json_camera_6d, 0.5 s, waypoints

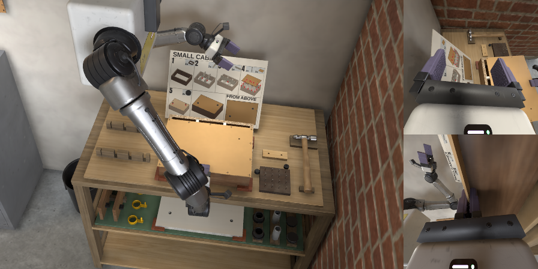R 10 130 1659, 11 -72 69, -5 68 73, 3. L 121 -306 1736, 84 51 19, -30 72 -62, 94. Base. Camera 1416, 5 -69 -73
{"right": {"position": [0.010, 0.130, 1.659], "rotation": [0.992, 0.119, -0.040, -0.053, 0.684, 0.727], "gripper": 0.003}, "left": {"position": [0.121, -0.306, 1.736], "rotation": [0.453, -0.464, -0.761, -0.302, 0.723, -0.621], "gripper": 0.094}, "base": [0.000, 0.000, 0.000]}

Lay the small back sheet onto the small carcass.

{"right": {"position": [0.010, 0.129, 1.658], "rotation": [0.992, 0.119, -0.040, -0.054, 0.691, 0.721], "gripper": 0.018}, "left": {"position": [0.121, -0.306, 1.736], "rotation": [0.453, -0.464, -0.761, -0.302, 0.723, -0.621], "gripper": 0.094}, "base": [0.000, 0.000, 0.000]}
